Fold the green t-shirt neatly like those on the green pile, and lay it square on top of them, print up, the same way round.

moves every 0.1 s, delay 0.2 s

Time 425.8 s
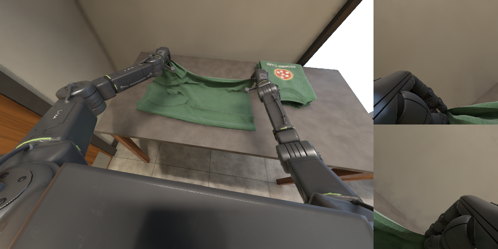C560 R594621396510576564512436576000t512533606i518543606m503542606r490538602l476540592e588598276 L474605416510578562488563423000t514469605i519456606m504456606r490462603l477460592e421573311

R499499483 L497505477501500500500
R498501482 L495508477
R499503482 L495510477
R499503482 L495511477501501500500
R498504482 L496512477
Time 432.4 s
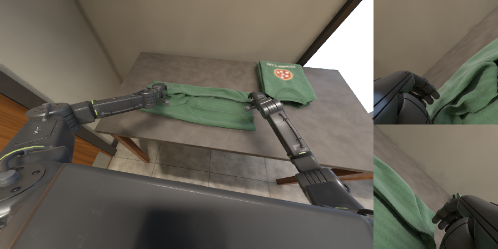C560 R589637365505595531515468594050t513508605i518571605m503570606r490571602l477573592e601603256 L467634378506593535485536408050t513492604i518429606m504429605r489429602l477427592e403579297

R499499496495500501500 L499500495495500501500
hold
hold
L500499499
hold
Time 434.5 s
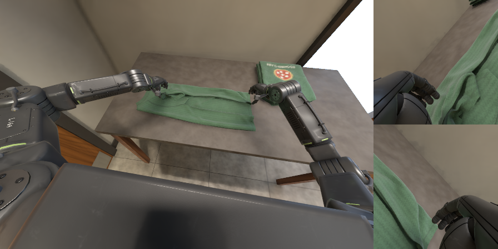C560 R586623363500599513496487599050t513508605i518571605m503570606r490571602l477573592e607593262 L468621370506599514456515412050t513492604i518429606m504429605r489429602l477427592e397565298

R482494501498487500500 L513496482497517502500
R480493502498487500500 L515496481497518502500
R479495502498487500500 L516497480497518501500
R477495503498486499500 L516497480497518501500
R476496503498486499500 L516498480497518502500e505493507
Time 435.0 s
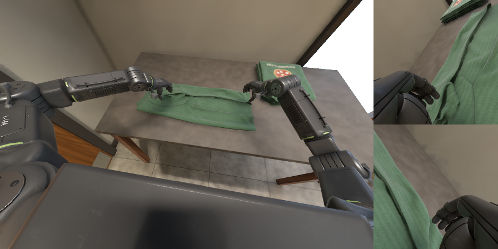C560 R578621364498600509476491597050t513508605i518571605m503570606r490571602l477573592e606591266 L474619363506599509434510426050t513492604i518429606m504429605r489429602l477427592e397561299

R475496503498486500500e493496515 L516498480498518502500e506493508
R476497502498486500500 L516499481498518502500
R477497502499486500500 L516498481498518501500
R478499502499487500500 L516499481499518501500
R479500502499487500500 L515499481499517501500
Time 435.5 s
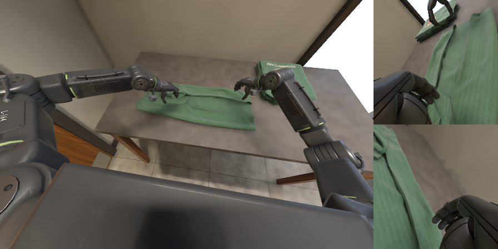C560 R568619365498600506456494590050t513508605i518571605m503570606r490571602l477573592e603589272 L481618354505600504416506446050t513492604i518429606m504429605r489429602l477427592e398558301

R480500502499488499500 L515499481500517501500
R480499502499488499500 L515499482500517501500
R480500502499488499500 L516500483500517501500
R480499502500488499500 L515500483499517501500
R481500502500488499500 L515501483499517501500
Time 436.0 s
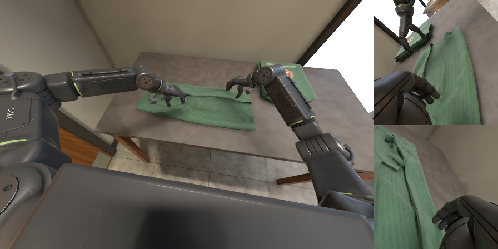C560 R559619366498600503440496580050t513508605i518571605m503570606r490571602l477573592e598588277 L488618347504600502404504471050t513492604i518429606m504429605r489429602l477427592e401558303

R481499502500488500500 L515500483500517501500
R482500502499488500500 L515500484500516501500
R481500502499489500500 L515500485500515501500
R481500502500489499500 L514501486500515501500
R481499501500490499500 L514501486500515501500e514501509
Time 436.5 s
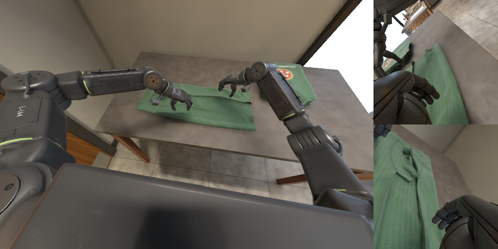C560 R550619368498600502426497567050t513508605i518571605m503570606r490571602l477573592e593587282 L495618340502600501400502496050t513492604i518429606m504429605r489429602l477427592e405560306

R482499501500490499500 L513501486500514501500
R483500501500490499500 L513501486500513501500
R484500501500490500500 L513501487500513500500
R485500501500491500500 L512502488499513500500
R485500502500492500500 L511502489500512500500
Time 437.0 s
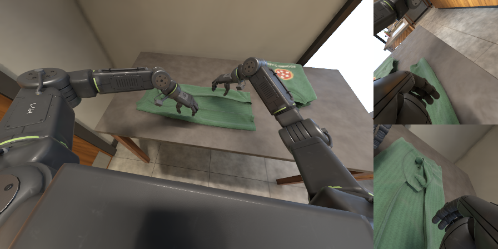C560 R542619369499600501416499554050t513508605i518571605m503570606r490571602l477573592e587585287 L501619334501600501402501518050t513492604i518429606m504429605r489429602l477427592e411560310

R486500501500493499500e487491510 L510501490500511501500
R487500501499493499500e489490510 L510501490500510501500
R489500500499493499500e491490509 L509501490500509501500
R491500500500494500500e492492508 L509502491500508500500
R494500500e494494505 L506500494500505500500
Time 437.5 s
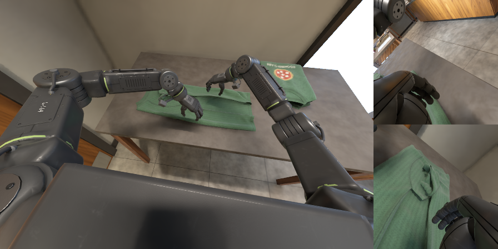C560 R536620370500600500410500544050t513508605i518571605m503570606r490571602l477573592e582583291 L505620330500600500406500535050t513492604i518429606m504429605r489429602l477427592e416562312

hold
hold
L500500499
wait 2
B505506505
B513515513
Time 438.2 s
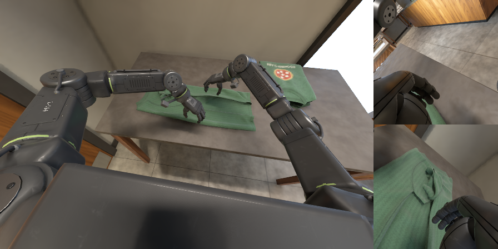C560 R534621370500600501408500540050t513508605i518571605m503570606r490571602l477573592e580581293 L507621328500600500408500540050t513492604i518429606m504429605r489429602l477427592e419563313

B522526523
B529535531
B535543537
B538547540
B539549542
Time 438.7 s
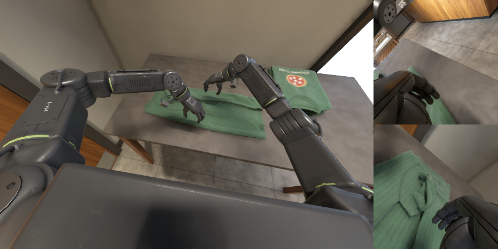C560 R533621371499600501408499540050t513508605i518571605m503570606r490571602l477573592e578581294 L506621329500600500408500540050t513492604i518429606m504429605r489429602l477427592e418563314

B538547541
B535542537
B529535531
B522526523
B513516514
